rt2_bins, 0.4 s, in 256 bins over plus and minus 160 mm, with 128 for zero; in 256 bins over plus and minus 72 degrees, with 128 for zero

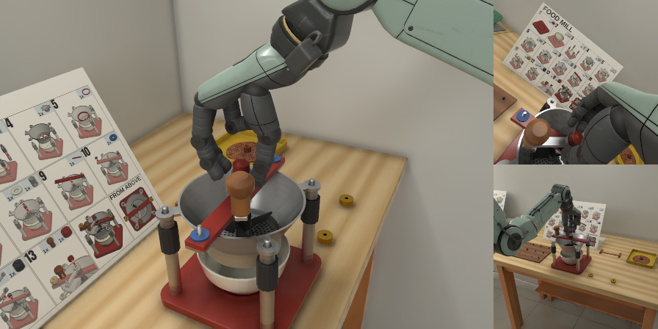R 691 81 205, 0 2 -100, 99 17 0, 33, tips 19 27 149, 31 79 150, 9 79 150, -14 51 69. Base. Camera 387 444 482, 54 -68 -50, -79 -61 -2

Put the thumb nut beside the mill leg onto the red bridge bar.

0 128 128 169 127 127 128 150 128 127 128 128 132 128 127 131 128 128 127 133 128 128 128
